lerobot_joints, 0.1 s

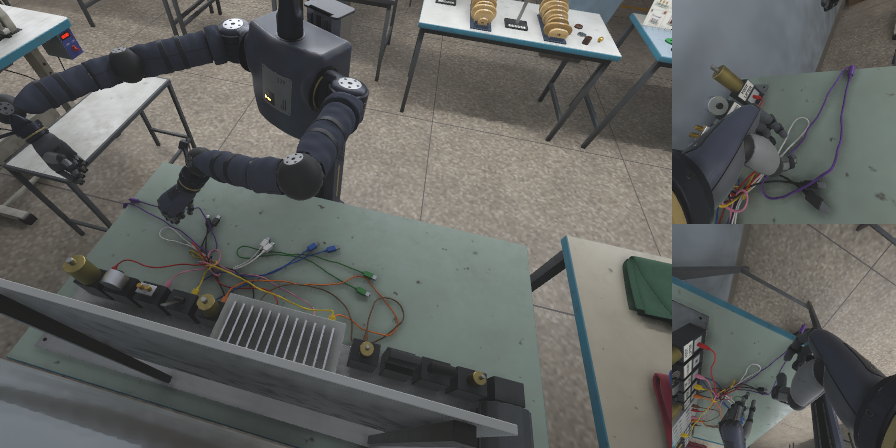R joints 85 29 -81 28 -66 98 -103, 656 -243 154, -24 91 -34, 9 -33 -94, 10, tips 18 29 107, 18 65 108, 6 43 74, -10 41 66, -22 40 59. L joints 98 25 -112 108 53 -54 83, 530 1 83, -3 -9 -100, -95 31 0, 17, tips 15 -25 125, 15 -69 125, 6 -43 74, -10 -40 66, -21 -39 60. Torso joints 664. Base. Camera 683 678 862, -46 -34 -82, -65 76 5
{"right_j1.pos": 85.4, "right_j2.pos": 28.5, "right_j3.pos": -81.1, "right_j4.pos": 27.9, "right_j5.pos": -65.6, "right_j6.pos": 97.9, "right_j7.pos": -103.4, "right_grip.pos": 11, "right_thumb_x.pos": 17.7, "right_thumb_y.pos": 28.6, "right_thumb_z.pos": 106.6, "right_index_x.pos": 17.9, "right_index_y.pos": 65.0, "right_index_z.pos": 107.9, "right_middle_x.pos": 6.0, "right_middle_y.pos": 43.2, "right_middle_z.pos": 74.2, "right_ring_x.pos": -10.1, "right_ring_y.pos": 40.5, "right_ring_z.pos": 65.8, "right_little_x.pos": -21.7, "right_little_y.pos": 39.6, "right_little_z.pos": 59.4, "left_j1.pos": 98.2, "left_j2.pos": 25.5, "left_j3.pos": -112.0, "left_j4.pos": 108.0, "left_j5.pos": 53.0, "left_j6.pos": -53.8, "left_j7.pos": 83.3, "left_grip.pos": 18, "left_thumb_x.pos": 15.0, "left_thumb_y.pos": -24.5, "left_thumb_z.pos": 124.5, "left_index_x.pos": 15.3, "left_index_y.pos": -69.5, "left_index_z.pos": 125.4, "left_middle_x.pos": 6.5, "left_middle_y.pos": -43.4, "left_middle_z.pos": 74.2, "left_ring_x.pos": -9.8, "left_ring_y.pos": -40.0, "left_ring_z.pos": 66.1, "left_little_x.pos": -21.1, "left_little_y.pos": -38.8, "left_little_z.pos": 59.9, "t1.pos": 663.6, "forward.pos": 0.0, "left.pos": 0.0, "turn_left.pos": 0.0}

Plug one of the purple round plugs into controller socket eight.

{"right_j1.pos": 85.4, "right_j2.pos": 28.5, "right_j3.pos": -81.1, "right_j4.pos": 27.9, "right_j5.pos": -65.6, "right_j6.pos": 97.9, "right_j7.pos": -103.4, "right_grip.pos": 11, "right_thumb_x.pos": 17.4, "right_thumb_y.pos": 28.3, "right_thumb_z.pos": 106.1, "right_index_x.pos": 17.9, "right_index_y.pos": 65.6, "right_index_z.pos": 107.9, "right_middle_x.pos": 5.9, "right_middle_y.pos": 43.5, "right_middle_z.pos": 73.9, "right_ring_x.pos": -10.0, "right_ring_y.pos": 40.5, "right_ring_z.pos": 65.9, "right_little_x.pos": -21.6, "right_little_y.pos": 39.6, "right_little_z.pos": 59.5, "left_j1.pos": 99.9, "left_j2.pos": 25.8, "left_j3.pos": -110.9, "left_j4.pos": 108.6, "left_j5.pos": 55.6, "left_j6.pos": -54.8, "left_j7.pos": 82.1, "left_grip.pos": 18, "left_thumb_x.pos": 14.9, "left_thumb_y.pos": -24.6, "left_thumb_z.pos": 124.5, "left_index_x.pos": 15.1, "left_index_y.pos": -70.0, "left_index_z.pos": 125.3, "left_middle_x.pos": 5.7, "left_middle_y.pos": -43.9, "left_middle_z.pos": 74.5, "left_ring_x.pos": -9.8, "left_ring_y.pos": -39.9, "left_ring_z.pos": 66.6, "left_little_x.pos": -20.9, "left_little_y.pos": -38.8, "left_little_z.pos": 60.0, "t1.pos": 663.6, "forward.pos": 0.1, "left.pos": 0.0, "turn_left.pos": 0.0}
